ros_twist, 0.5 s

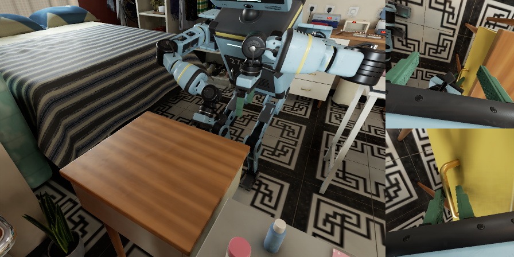R 580 53 54, 57 10 -82, 81 14 57, 22. L 480 187 239, 0 0 -100, 99 17 0, 100. Base. Camera 1115 478 620, -63 -52 -58, -64 77 1

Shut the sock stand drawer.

right_twist: {linear: {x: -0.025, y: -0.002, z: 0.037}, angular: {x: 0.00, y: 0.00, z: 0.00}}
right_gripper: {position: 0.027}
left_twist: {linear: {x: 0.000, y: 0.000, z: 0.000}, angular: {x: 0.00, y: 0.00, z: 0.00}}
left_gripper: {position: 0.100}
cmd_vel: {linear: {x: 0.000, y: 0.000}, angular: {z: 0.000}}
